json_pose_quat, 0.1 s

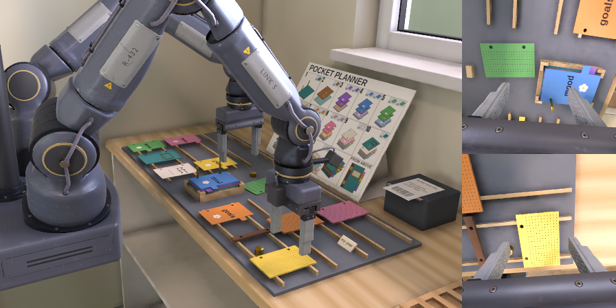R 419 -364 69, 0 0 -100, 1 -100 0, 83. L 506 -15 105, 0 1 -100, -100 -5 0, 83. Base. Camera -88 -1059 552, 45 82 -35, 88 -48 1
{"right": {"position": [0.419, -0.364, 0.069], "rotation": [0.002, 1.000, 0.004, 0.000], "gripper": 0.083}, "left": {"position": [0.506, -0.015, 0.105], "rotation": [0.001, -0.726, 0.688, 0.002], "gripper": 0.083}, "base": [0.000, 0.000, 0.000]}

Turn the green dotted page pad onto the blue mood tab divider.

{"right": {"position": [0.418, -0.364, 0.069]}, "left": {"position": [0.512, -0.016, 0.103], "rotation": [0.001, -0.667, 0.745, 0.003]}}
